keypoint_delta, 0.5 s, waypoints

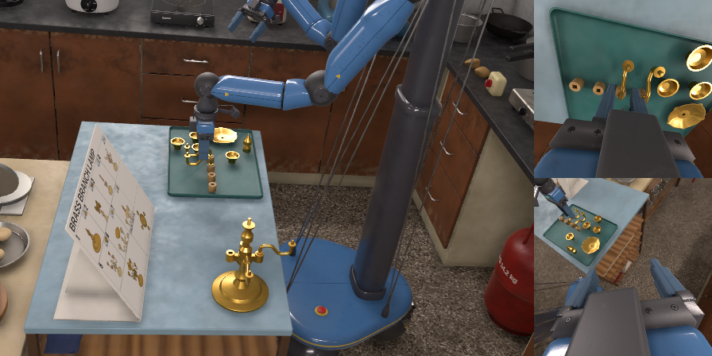R 15 862 2132, -50 67 -55, -74 0 67, 94. L -70 1055 1645, 0 100 0, -11 0 99, 30. Base. Camera 1126, 7 56 82, 99 -12 0

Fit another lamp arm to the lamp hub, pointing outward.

R500500500 L500529499499499496498499506 B500500500
